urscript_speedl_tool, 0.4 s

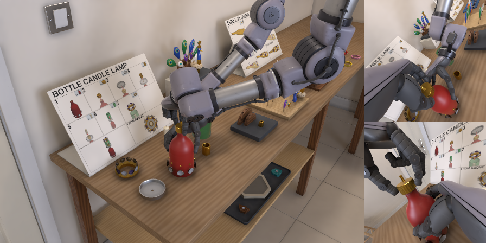R -4 652 859, -15 51 -85, -99 0 17, 73, tips 15 5 125, 25 93 127, 5 93 125, -15 90 122, -37 90 109. L -5 566 855, 1 100 0, 27 0 -96, 38, tips 16 -20 124, 23 -73 125, 5 -73 125, -11 -40 61, -27 -38 55. Base. Camera 742, 0 54 84, 100 1 0

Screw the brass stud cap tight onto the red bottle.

speedl(in_tool([0.000, 0.000, 0.000, 0.00, 0.00, 0.00]), a=5) # right
rq_move(100) # right
set_thumb([0.000, 0.000, 0.000]) # right
set_index([0.000, 0.000, 0.000]) # right
set_middle([0.000, 0.000, 0.000]) # right
set_ring([-0.002, 0.001, 0.001]) # right
set_little([0.000, 0.000, 0.000]) # right
speedl(in_tool([-0.001, -0.002, -0.001, 0.01, 0.00, -1.30]), a=5) # left
rq_move(182) # left
set_thumb([0.001, -0.020, -0.002]) # left
set_index([0.000, 0.016, 0.000]) # left
set_middle([0.000, 0.008, -0.001]) # left
set_ring([0.000, 0.000, 0.006]) # left
set_little([0.000, 0.000, 0.005]) # left
set_base([0.000, 0.000, 0.000])
